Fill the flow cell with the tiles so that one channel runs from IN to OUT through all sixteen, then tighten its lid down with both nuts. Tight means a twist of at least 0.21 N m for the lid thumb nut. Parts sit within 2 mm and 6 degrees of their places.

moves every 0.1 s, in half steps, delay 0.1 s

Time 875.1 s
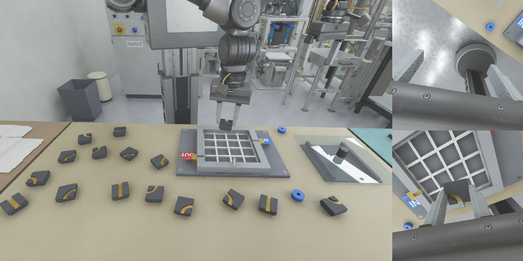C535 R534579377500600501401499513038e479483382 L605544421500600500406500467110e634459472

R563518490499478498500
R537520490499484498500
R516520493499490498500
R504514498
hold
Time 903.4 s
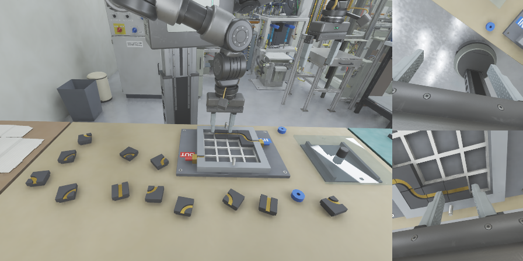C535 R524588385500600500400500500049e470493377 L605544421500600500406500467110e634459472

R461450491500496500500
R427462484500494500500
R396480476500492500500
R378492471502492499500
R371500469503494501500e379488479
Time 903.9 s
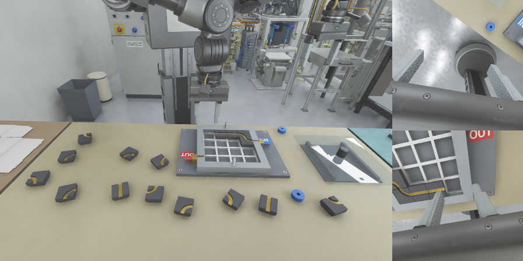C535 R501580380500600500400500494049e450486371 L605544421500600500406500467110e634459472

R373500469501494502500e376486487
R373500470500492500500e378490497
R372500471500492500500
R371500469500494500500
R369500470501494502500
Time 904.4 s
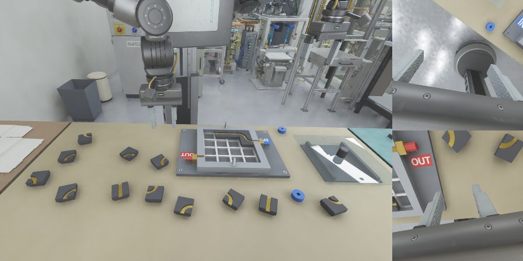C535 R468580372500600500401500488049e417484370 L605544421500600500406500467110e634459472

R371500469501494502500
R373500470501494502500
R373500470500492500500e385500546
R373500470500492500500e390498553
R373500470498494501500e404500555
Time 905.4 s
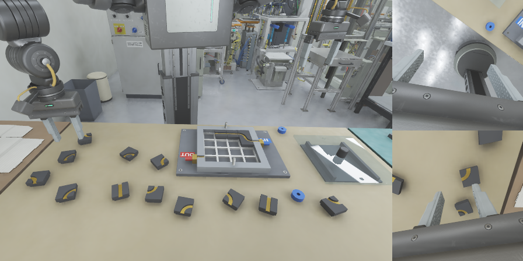C535 R410584359501600500403501476049e367488394 L605544421500600500406500467110e634459472

R477540493
R492530497e501522497
R500516500e498520501
Re498506501
hold
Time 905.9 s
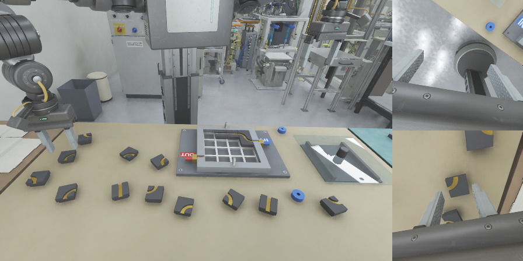C535 R406590358500600500403500475049e367493394 L605544421500600500406500467110e634460472

hold
R501512502500498500500
R500522500
R498528501502498499500
R500526500
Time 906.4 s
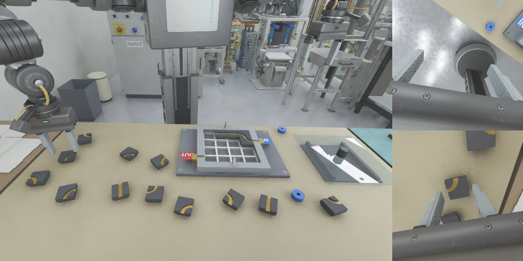C535 R406594358500600500403500474049e368494393 L605544421500600500406500467110e634459472

R501520502
R500510500498500501478
R500504500
hold
hold
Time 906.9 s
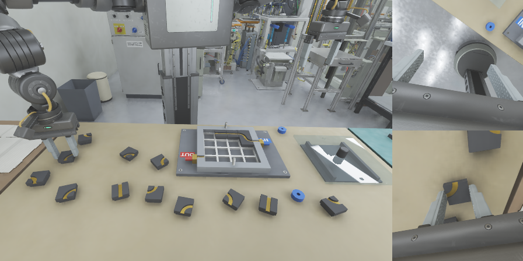C535 R406597358500600500404500474038e368495392 L605544421500600500406500467110e634459472

R500498500
R500490500
R500478500
R503458501500502500500
R508440503
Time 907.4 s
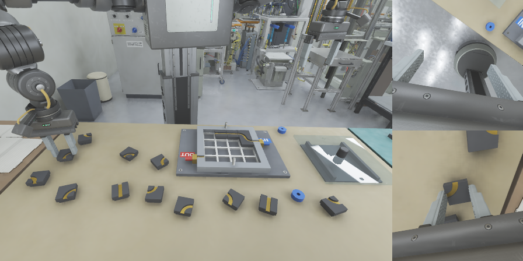C535 R407591358500600500403500474038e367493393 L605544421500600500406500467110e634459472

R527428508502504499500
R554428513502508499500
R588452522500508500500
R616476530500508500500e565478450
R631494534500508500500e586482438
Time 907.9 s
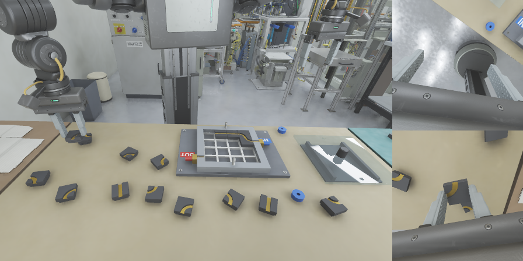C535 R423579362500600499402500480038e374487388 L605544421500600500406500467110e634459472

R633498534502508499500e602488438
R633500534502508499500e608492442
R631498534500508500500
R632498536500508500500
R632500536502506499500
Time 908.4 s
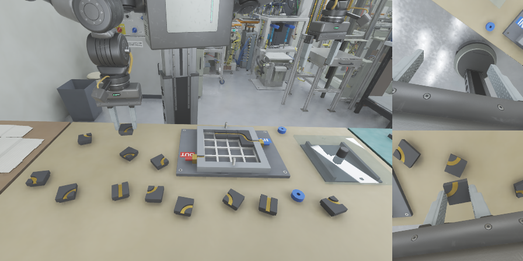C535 R461578372499600500401499488038e403485374 L605544421500600500406500467110e634459472

R631500534501506497500
R633500534499508498500e634500481
R631500534500508500500e633496490
R631500534500508500500e641480504
R624500533500508500500e632486512
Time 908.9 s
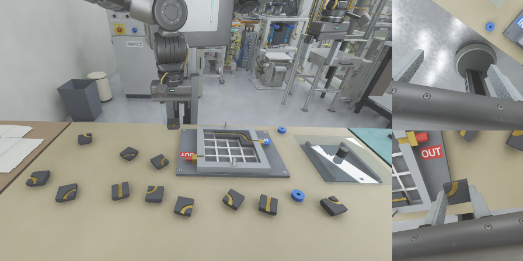C535 R495579381499600500400499494038e438484370 L605544421500600500406500467110e634459472

R611500528499508498500e613496518
R591510523499506498500e588512516
R569518518499506498500e571516517
R540522511e542518510
R519520505
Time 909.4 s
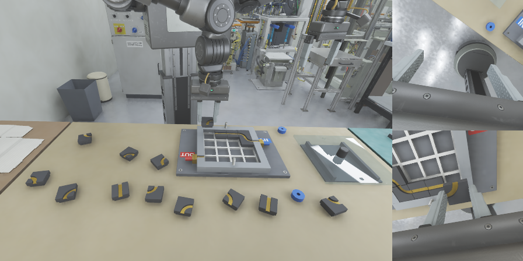C535 R514582386500600500400500499038e460486374 L605544421500600500406500467110e634459472

R504512500
hold
hold
hold
R501512502500502500500
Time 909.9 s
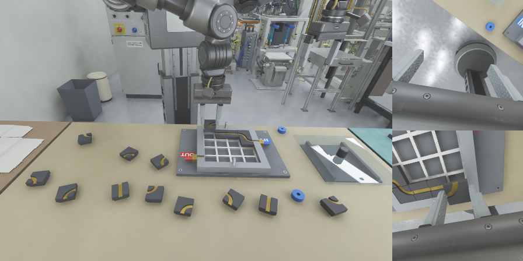C535 R514583386500600500400500499038e461487374 L605544421500600500406500467110e634459472

R502526499
R500534500
R500532500
R500526500
R500520500
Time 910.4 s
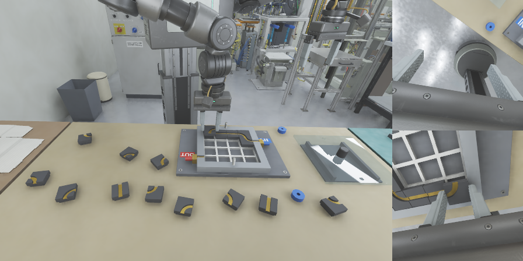C535 R514591386500600500400500500038e462493374 L605544421500600500406500467110e634459472

R500512500
R498506501
R500502500
hold
hold
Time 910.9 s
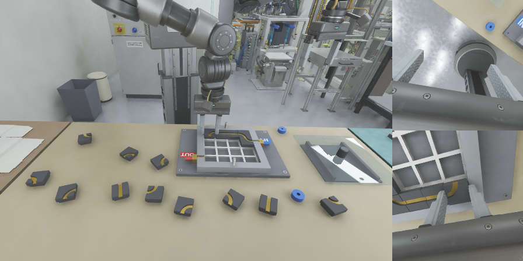C535 R514593386500600500400500500038e462494374 L605544421500600500406500467110e634459472

hold
R500500500500500500510
R500500500500500500507
hold
hold
R498494501
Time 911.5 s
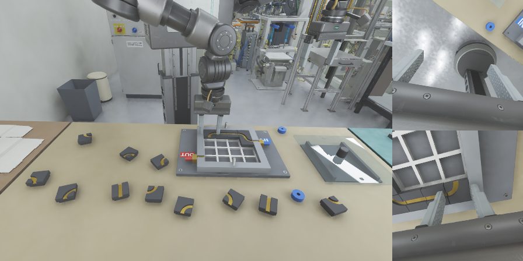C535 R514593386500600500400500500045e462494374 L605544421500600500406500467110e634459472

R498482501
R497464499500498500504
R493448499
R467446499500494500500
R427458497500490500500
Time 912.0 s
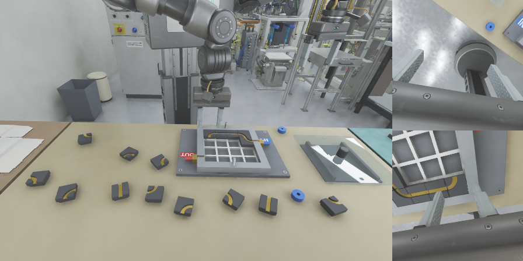C535 R510582385500600500400500497049e458488373 L605544421500600500406500467110e634459472

R388476493500488500500e398468481
R365492491500486500500
R356498491501486502500
R359500492501486502500
R360500494501488502500
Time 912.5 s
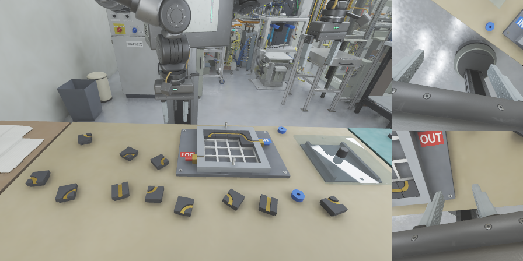C535 R475580383500600499401500485049e427483370 L605544421500600500406500467110e634459472

R358500495503488501500
R357500493500488500500e351498535
R357500493500486500500e349498549
R356500491500486500500e349504564
R357500493501488502500
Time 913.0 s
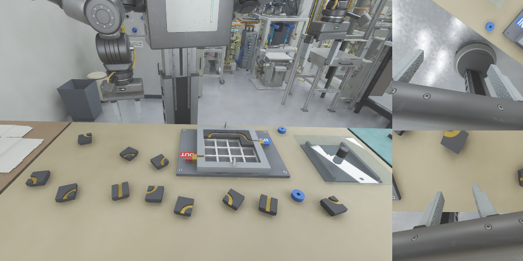C535 R438580381501600500404501473049e387484380 L605544421500600500406500467110e634459472

R364502494501488502500
R370508493501486502500
R390522494500488500500
R420538496498490501500
R454544499499492503500
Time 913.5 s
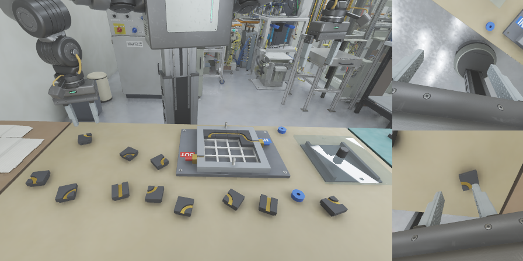C535 R412585380501600500406501465049e360491401 L605544421500600500406500467110e634459472

R479538498499494503500
R495524498
R500510500
R500502500500500500500
hold
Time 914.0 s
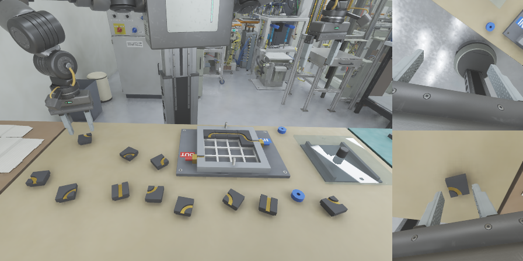C535 R409590380500600500407500462049e360493401 L605544421500600500406500467110e634459472

hold
R500512500500498500500
R500522500
R500526500500498500500e501518497
R500524500e499518498
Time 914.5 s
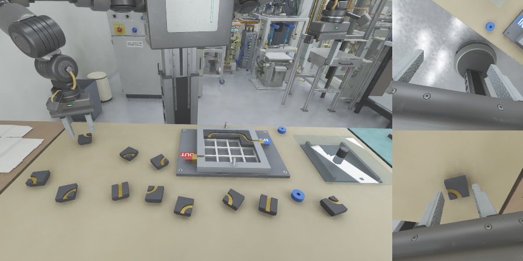C535 R409594380500600500408500461049e360495400 L605544421500600500406500467110e634460472

R500518500e498512501
R500510500500500500478
R501506502
hold
hold
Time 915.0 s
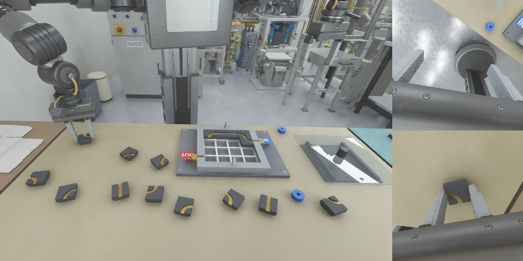C535 R409597380500600500408500461038e361497400 L605544421500600500406500467110e634459472

R500498500
R500490500
R500476500
R502454499500502500500
R509436500500506500500
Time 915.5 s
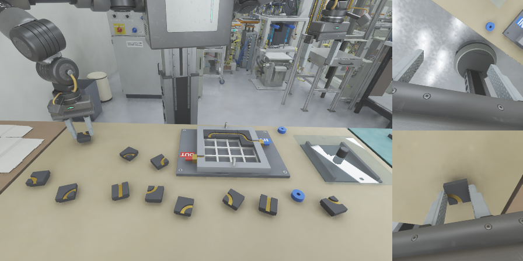C535 R409590380500600500408500462038e359495401 L605544421500600500406500467110e634459472

R537426499500508500500
R569430498500512500500
R607454495501512502500
R633480494503514501500e615468404
R645496493502514499500e637476405
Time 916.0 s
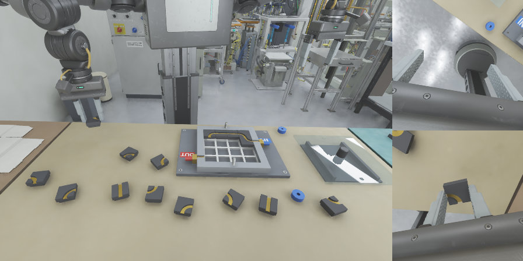C535 R429578379500600500404500471038e374488388 L605544421500600500406500467110e634459472

R645498493500514500500e638484417
R643500496499512498500e643492433
R641500497499512498500
R642498495499514498500
R644500494500514500500e645496471
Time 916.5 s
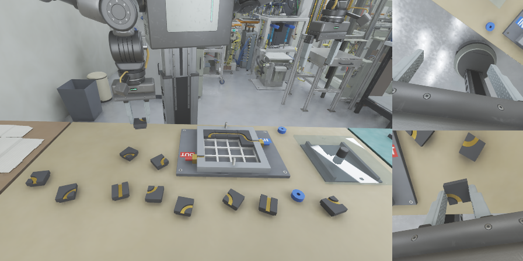C535 R470578377500600500401500484038e411485371 L605544421500600500406500467110e634459472

R645500493500514500500e651480486
R642500495499512498500e646482499
R635498495499514498500
R625500496499514498500
R603508496499512498500
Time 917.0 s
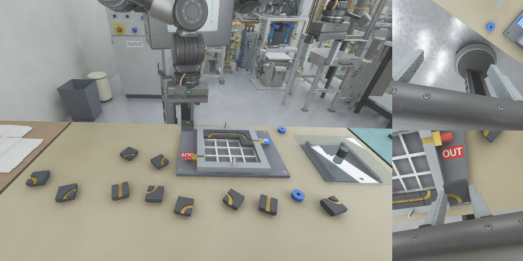C535 R502578376499600500400500495038e447484371 L605544421500600500406500467110e634459472

R580516498499508498500
R549524498499506498500
R523522497
R505514498500502500500
hold
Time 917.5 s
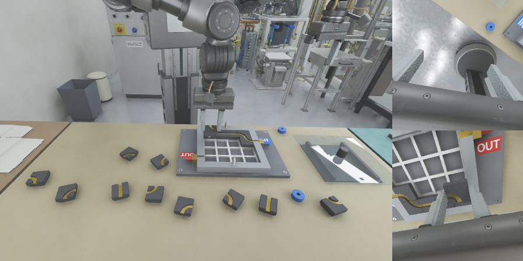C535 R514583376500600500400500500038e459488373 L605544421500600500406500467110e634459472

hold
hold
R500512500
R500526500
R498536501
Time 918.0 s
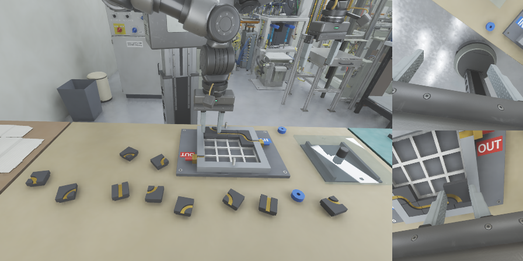C535 R514586375500600500400500500038e459490373 L605544421500600500406500467110e634459472

R498532501497500499500
R500528500
R500520500
R500514500
R500506500
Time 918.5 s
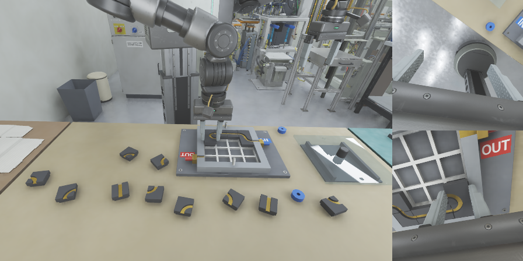C535 R514592375500600499400500500038e460495373 L605544421500600500406500467110e634459472

hold
hold
R498500501500500500510
R498500501500500500507
R500500500
hold
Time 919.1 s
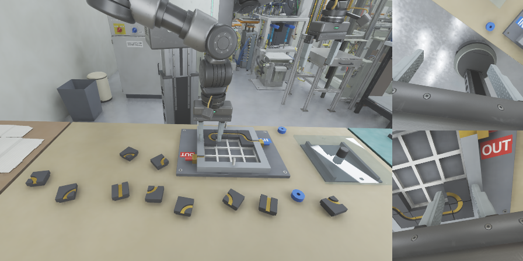C535 R514593375500600499400500500045e460495373 L605544421500600500406500467110e634459472

R500498500
R500490500
R498476501500500500504
R497456497500498500500e490462498
R487442490500496500500e484452498
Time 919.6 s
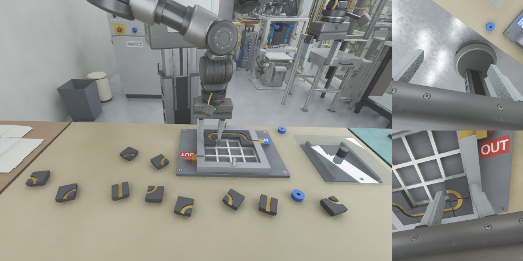C535 R514586375500600499400500499049e459492373 L605544421500600500406500467110e634459472

R460450468500492500500e457454492
R429468444501488502500e428470486
R405486424503486501500e412482484
R393496411502484499500e409488487
R387500407500484500500
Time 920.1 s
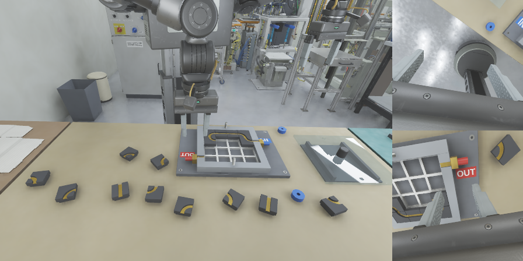C535 R496580360500600500401500489049e442484370 L605544421500600500406500467110e634459472

R389500411500486500500
R392498412500486500500
R391500410498486501500
R397506414498486501500
R405514422500486500500
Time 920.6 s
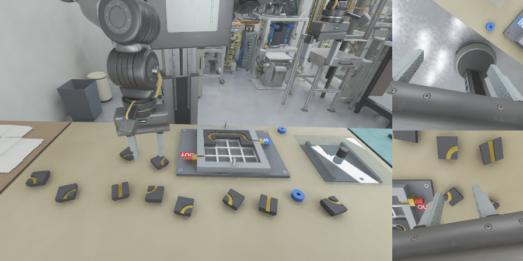C535 R465581335500600500403500475049e423484370 L605544421500600500406500467110e634459472

R428530440500486500500e478528499
R453542462498488501500e490536498
R477544482
R490532493498496501500
R499516498
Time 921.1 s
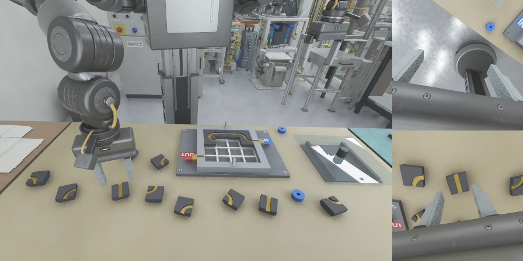C535 R456590328500600500405500468049e420491369 L605544421500600500406500467110e634460472

hold
hold
hold
R500510500
R500522500500498500500
R500528500
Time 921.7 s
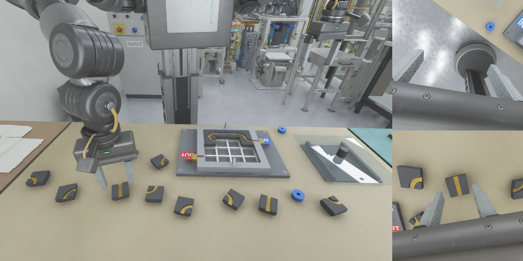C535 R456592328500600500406500467049e421493369 L605544421500600500406500467110e634460472

R499524498500498500500
R500518500
R500512500500500500478
hold
hold
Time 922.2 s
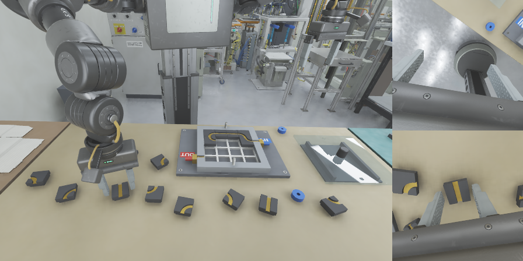C535 R456597328500600500406500466039e422496369 L605544421500600500406500467110e634460472

hold
R500498500
R500490500
R500478500500498500500
R501458502500492500500
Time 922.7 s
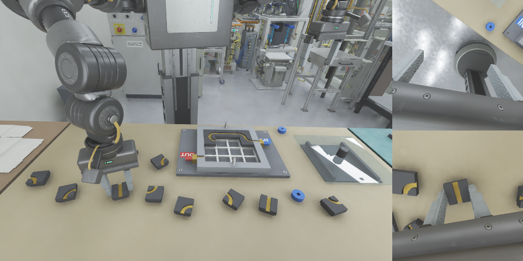C535 R456596328500600500406500466038e421494369 L605544421500600500406500467110e634460472

R504440505500484500500
R523428518500470500500
R545428533502460499500
R576448554503454501500
R598474569501454502500
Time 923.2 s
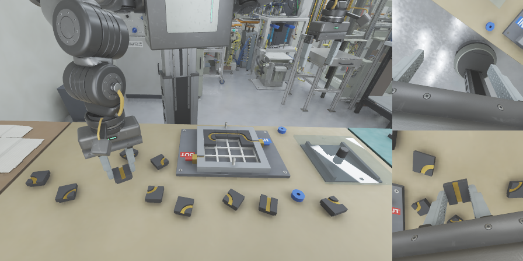C535 R465579334500600500419500441038e422482370 L605544421500600500406500467110e634460472

R613492577500454500500
R613498579502454499500e572486501
R613500579502454499500e585488504
R611500578500454500500
R612500580500454500500
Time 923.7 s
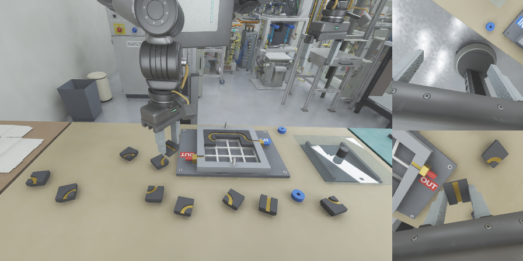C535 R491578352500600500446500416038e442479371 L605544421500600500406500467110e634459472

R612500580500454500500
R604500572501454497500
R595502567501454497500
R576510554500460500500
R558518542500466500500
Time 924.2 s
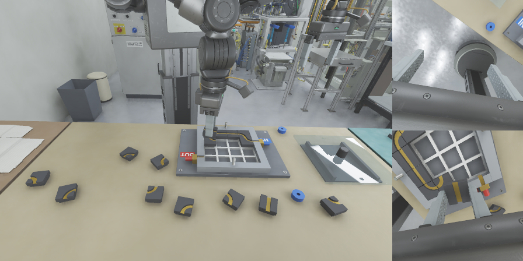C535 R519579372500600500488500401038e465480376 L605544421500600500406500467110e634459472

R535522526500478500500
R518520512499486498500
R503514503
R500506500
hold
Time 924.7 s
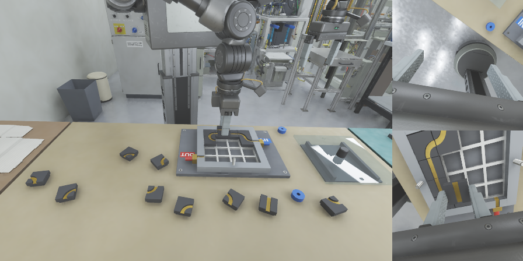C535 R524583375500600500500500400038e471482378 L605544421500600500406500467110e634459472

hold
R501512502501500502500
R498526501
R498534501
R500530500
